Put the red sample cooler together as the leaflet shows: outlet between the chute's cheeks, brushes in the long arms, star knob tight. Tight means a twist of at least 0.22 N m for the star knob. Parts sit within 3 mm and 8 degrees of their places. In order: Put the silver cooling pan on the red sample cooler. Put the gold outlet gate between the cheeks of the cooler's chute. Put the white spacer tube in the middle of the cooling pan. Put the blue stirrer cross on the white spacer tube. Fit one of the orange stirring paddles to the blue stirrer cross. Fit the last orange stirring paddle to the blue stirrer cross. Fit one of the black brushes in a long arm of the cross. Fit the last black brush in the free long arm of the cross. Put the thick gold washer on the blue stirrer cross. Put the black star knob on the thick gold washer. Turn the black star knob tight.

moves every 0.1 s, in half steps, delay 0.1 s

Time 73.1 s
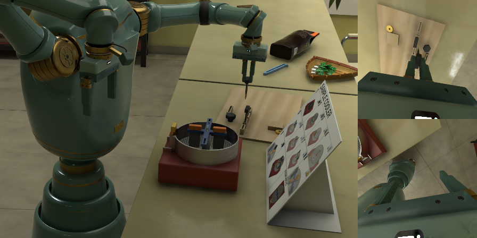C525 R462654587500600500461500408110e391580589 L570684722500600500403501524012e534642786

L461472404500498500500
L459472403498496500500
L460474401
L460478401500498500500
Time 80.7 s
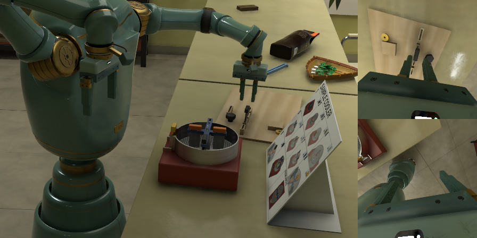C525 R462654587501600500461500408110e391580589 L572700719500600500403500526028e537649782

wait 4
L498498500
hold
hold
L500500500
L500504500
L500520502
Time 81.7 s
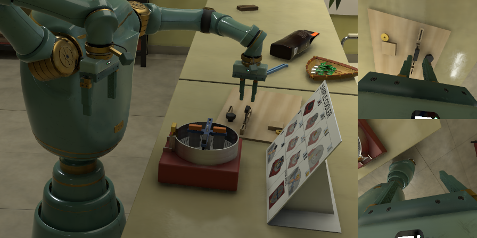C525 R462654587501600500461500408110e391580589 L572700719500600500403500526028e537649782

L502538502
L502544502
L500536502
L500520500
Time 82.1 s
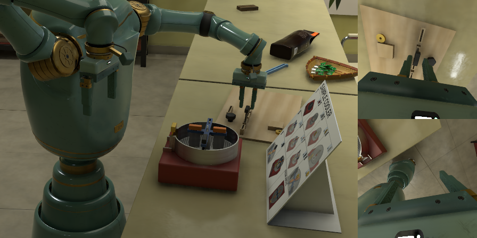C525 R462654587501600500461500408110e391580589 L572708720500600500403500526028e536652782

hold
hold
L500498500498500500472
hold
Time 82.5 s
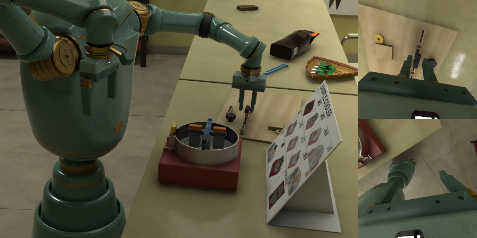C525 R462654587501600500461500408110e391580589 L572710719500600500403500526028e536653782

hold
hold
L498496502
L498480502
L500462500
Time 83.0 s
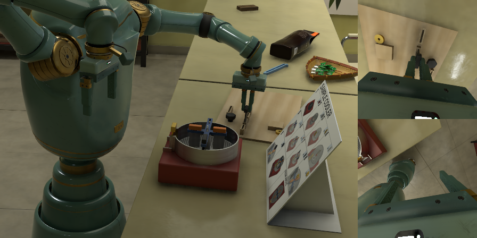C525 R462654587501600500461500408110e391580589 L572709720500600499403500526012e536653782

L500458500
L500464500
L500480500
hold
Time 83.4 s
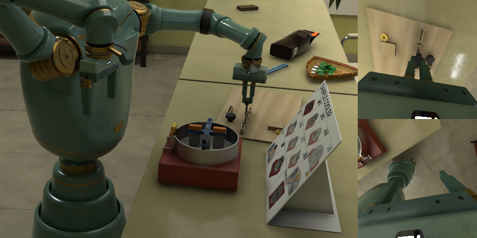C525 R462654587501600500461500408110e391580589 L572702720500600499403500526012e536649783

hold
L490484486
L480466471500498500500
L471454449
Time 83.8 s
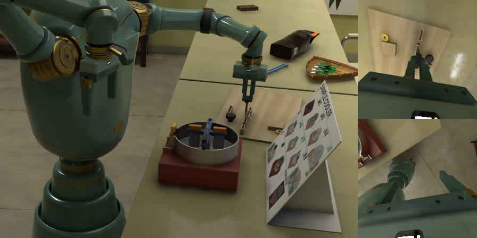C525 R462654587500600500461500408110e391580589 L571700718500600499403500526012e537649782

L461452432502498500500
L455452423502496500500
L453452420500496500500
L453454420498496502500
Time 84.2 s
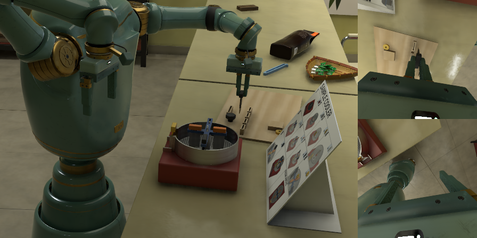C525 R462654587500600500461500408110e391580589 L563689705500600500403500524012e542643773

L451458420498494502500
L449464418500494500500
L449468416500496500500
L449472416
